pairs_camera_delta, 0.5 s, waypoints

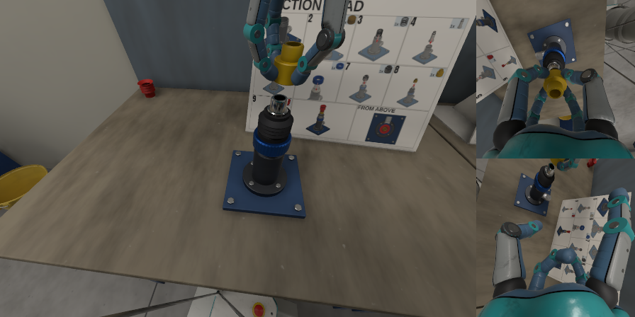R 263 -122 135, -61 21 76, 51 -64 58, 56, tips 0 -35 123, 87 0 115, 0 34 123, 17 0 79. L 56 -103 189, 0 68 73, 38 68 -63, 27, tips 0 20 123, 21 0 123, 0 -21 123, -20 0 123. Base. Head 16 48. Camera 302, 0 -67 -74

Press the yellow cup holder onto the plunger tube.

R: thumb thumb_x=+0 thumb_y=+0 thumb_z=-1 index index_x=+0 index_y=+0 index_z=+0 middle middle_x=+0 middle_y=-1 middle_z=+0 ring ring_x=+0 ring_y=+0 ring_z=+1 | L: position x=-3 y=+17 z=+24 grip=-15 thumb thumb_x=+0 thumb_y=-13 thumb_z=-6 index index_x=-17 index_y=+0 index_z=-8 middle middle_x=+1 middle_y=+18 middle_z=-8 ring ring_x=+16 ring_y=+0 ring_z=-8
